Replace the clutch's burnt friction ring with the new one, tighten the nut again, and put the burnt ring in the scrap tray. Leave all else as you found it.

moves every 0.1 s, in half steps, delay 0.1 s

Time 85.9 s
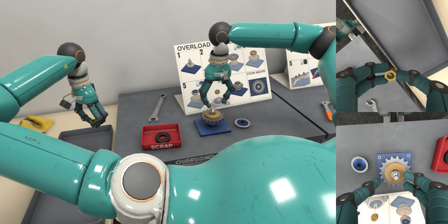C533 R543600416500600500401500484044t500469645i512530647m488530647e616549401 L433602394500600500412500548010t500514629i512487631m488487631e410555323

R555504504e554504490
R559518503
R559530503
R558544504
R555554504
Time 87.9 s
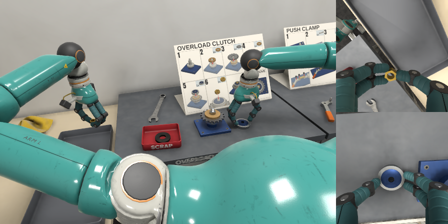C533 R568623418500600500401500484044t500469645i512530647m488530647e639560396 L433602394500600500412500548010t500514629i512487630m488487630e410555323

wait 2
Rt500505500i500495500m500495500
hold
Rt500505500i500495500m500495500
Rt500505500i500495500m500499500
Rt500505499i500496499m500496499
R500502500t500514496i500489497m500489497
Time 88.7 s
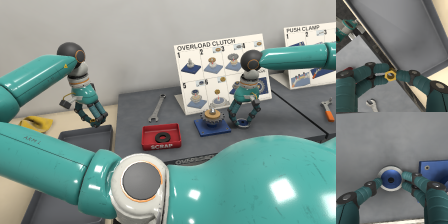C533 R568623418500600500401500484037t500473646i512526647m488527647e639560396 L433602394500600500412500548010t500514629i512487630m488487630e410555323

Rt500523491i500482494m500482494
Rt500525490i500480493m500480493
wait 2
R499490498
R499478498
R500466500
R503460500
R502472499
hold
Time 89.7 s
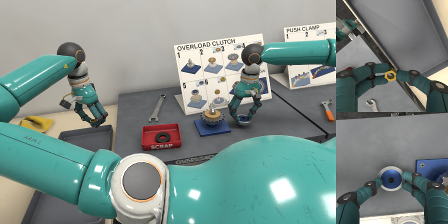C533 R568616418500600500401500484037t500473646i512526647m488527647e639558395 L433602394500600500412500548010t500514629i512487630m488487630e410555323

hold
hold
R493482501
R483464501
R467446501e469472507
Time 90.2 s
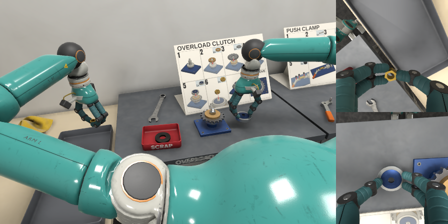C533 R566612418500600500401500484037t500473646i512526647m488527647e638556396 L433602394500600500412500548010t500514629i512487630m488487630e410555323

R457438501e458468509
R455442498e456472510
R456454497e458480511
R452466498e455482511
R449482498e452488511
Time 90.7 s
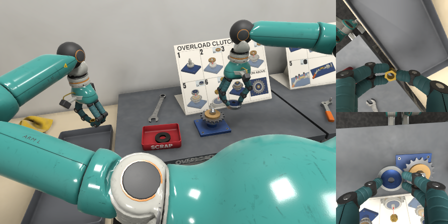C533 R554599417500600500401500484037t500473646i512526647m488527647e626549399 L433602394500600500412500548010t500514629i512487630m488487630e410554323

R445488496e449492511
R441492494e448492512
R445504496e450498512
R456516497e461504509
R476528499
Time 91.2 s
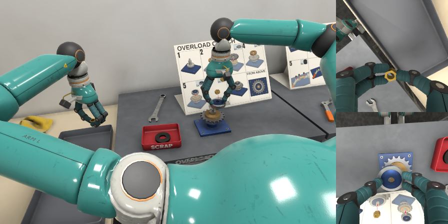C533 R540599416500600500401500484037t500473646i512526647m488527647e612549402 L433602393500600500412500548010t500514629i512487630m488487630e410554323

R492524499
hold
R502504499
hold
hold
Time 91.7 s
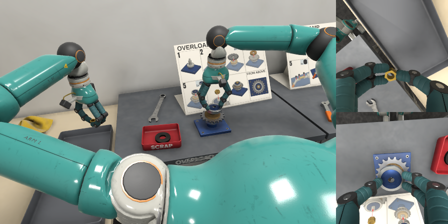C533 R538603416500600500401500484037t500473646i512526647m488527647e612550402 L433602394500600500412500548010t500514629i512487630m488487630e410555323

R497496503
R494496505
R493496504500502500500
hold
hold
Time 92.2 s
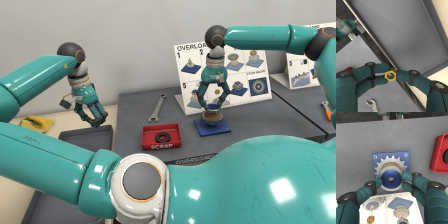C533 R537602417500600500401500485037t500473646i512526647m488527647e611550403 L433602394500600500412500548010t500514629i512487630m488487630e410555323

hold
R502502499
R502504499
R500506500
R500508500
R500508500
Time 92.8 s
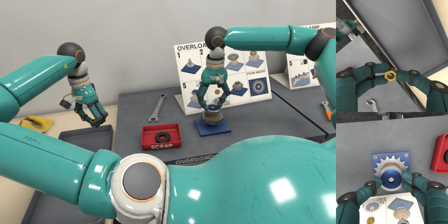C533 R537604417500600500401500485037t500473646i512526647m488527647e611551403 L433602394500600500412500548010t500514629i512487630m488487630e410555323

R500508500
hold
hold
hold
R500504500
R500510500 Lt500497499i500502500m500505497
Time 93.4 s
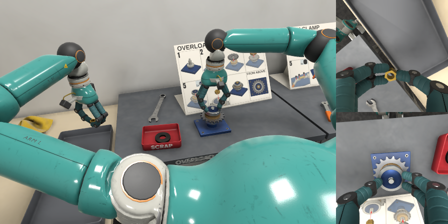C533 R537605417500600500401500485037t500473646i512526647m488527647e611552403 L433602394500600500412500548010t500514629i512487630m488487630e410555323

R500508500
R500502500
hold
hold
Rt500522491i500483494m500483494 L517500505
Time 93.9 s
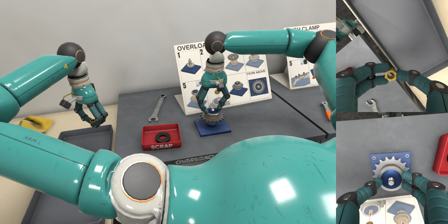C533 R537607417500600500401500485037t500473646i512526647m488527647e611552403 L433602394500600500412500548010t500515629i512487631m488487630e410555323

R499496498t500511496i500492497m500491497 L539500510
R502490499t500499499i500502499m500502499 L568502514m500503498
R503482500t500494500i500506500m500505500 L593502519
R508472501t500493500i500506500m500506500 L605500521
R516470500t500494500 L605500521i500502499
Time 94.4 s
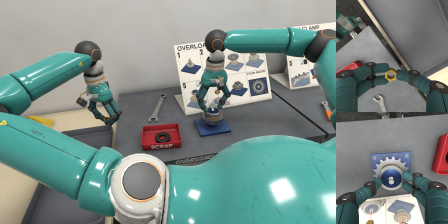C533 R538604417500600500401500485042t500470645i512529647m488529646e612551403 L450602397500600500412500548010t500515629i512487631m488487630e414552334

R536476499t500498500i500502500m500502500e532486489 L605500521
R560482500e554490484 L602500520
R584486501e578496478 L603500522e547478564
R601490500500498500500e591504472 L603502522e553478565
R604490501e593504465 L603500525e559480566
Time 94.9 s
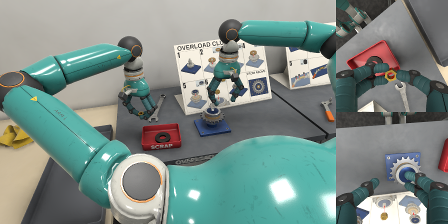C533 R553598417499600501401499485049t500467645i512532647m488532647e628549398 L479602403500600500412500548010t500515629i512487631m488487630e427546353

R602492502e586506460 L601502526e566486565
R602490502e580508455 L601500526
R604488501e578510450 L603500525
R601488500e571508447 L604498523
R592492499e560508451 L604498523
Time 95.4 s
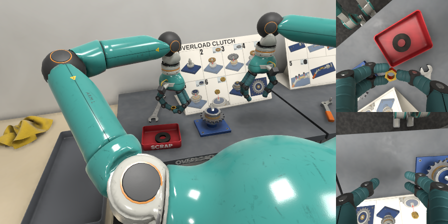C533 R582595417499600501401499484049t500467645i512532647m488532647e651551384 L507603410500600499412500548010t500515629i512487631m488487630e447543370

R574494499 L607500524
R553498498 L606506522
R527500498 L589508520t500496498i500503498m500503499
L568508517i500502498
L537514511i500503498
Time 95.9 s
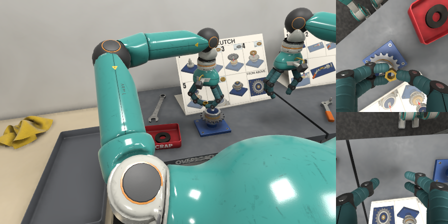C533 R597594417499600500401499484049t500467645i512532647m488532647e659553377 L534604415500600499412500548010t500515629i512487631m488487630e470544380

L514522507i500502499m500503499
L503516503
hold
L500500500
hold
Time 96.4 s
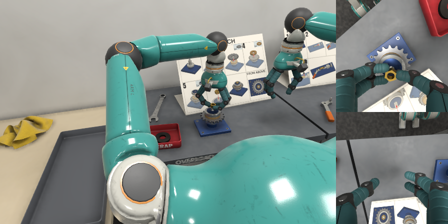C533 R597594417500600500401500484049t500467645i512532647m488532647e658553377 L538607417500600500412500548010t500514629i512487630m488487630e472545381

hold
L500502503
L501504504
L500506503
L498508501
L498508501
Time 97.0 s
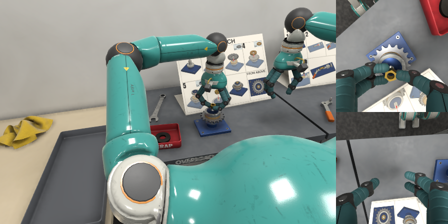C533 R597594417500600500401500484049t500467645i512532647m488532647e658553378 L538608417500600500412500548010t500514629i512487630m488487630e472546381

L498508501
hold
L500502500
Lt500496498i500504499m500504499
Li500504498
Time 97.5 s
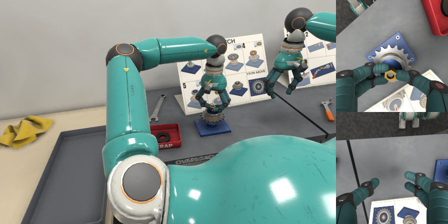C533 R597594417500600500401500484049t500467645i512532647m488532647e658553378 L537609417500600500412500548010t500514629i512487631m488487630e472546381

Lm500505498
L498502501
L500504503
L501506502500504500500
L501506502500510500500
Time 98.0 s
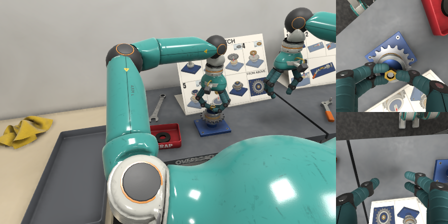C533 R597594416500600500401500484049t500467645i512532647m488532647e658553377 L538610417500600500413500549009t500514629i512487630m488488630e472547381

L500506503500524500500
L500504503500544500500
L500504503500572500500
L501504504500596500500t500495498i500504499
L501504504500608500500e501516507
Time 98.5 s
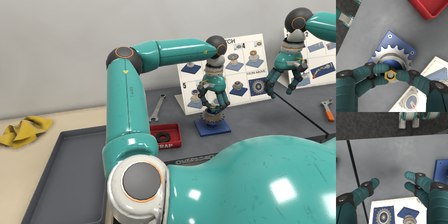C533 R597594417500600500401500484049t500467645i512532647m488532647e658553377 L538610417501600500449500586009t500514629i512487630m488488630e471550383

L500504503501610502500
L501504502501610502500
L503504500500610500500
L502504499500610500500t500496498m500504499
L502504499500610500500
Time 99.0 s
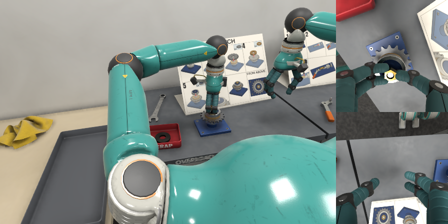C533 R597594417500600500401500484049t500467645i512532647m488532647e658553377 L538610417500600500548500588009t500513629i512487630m488487630e471555384

L500504500498610501500m500503499
L500504500500610500500t500496498
L499504498500610500500e497510503
L499504498500612500500i500503499
L500504500500610500500t500496498
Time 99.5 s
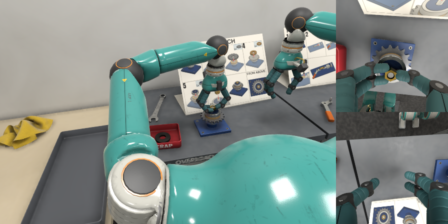C533 R597594417500600500401500484049t500467645i512532647m488532647e659552377 L538610417500600500600500504009t500514629i512487630m488487630e471558385

L498504501500610500500
L498504501500610500500
L496504501500610500500
L497504503500610500500
L497504503500610500500
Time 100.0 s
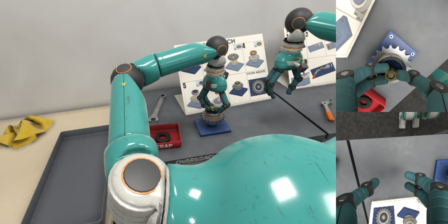C533 R597594417500600500401500484049t500467645i512532647m488532647e659552377 L538610417500600500555500416009t500514629i512488630m488488630e470562386

L497502503500610500500
L497504503500610500500
L497504505500608500500
L497502505500610500500e501504502
L497502505498610501500
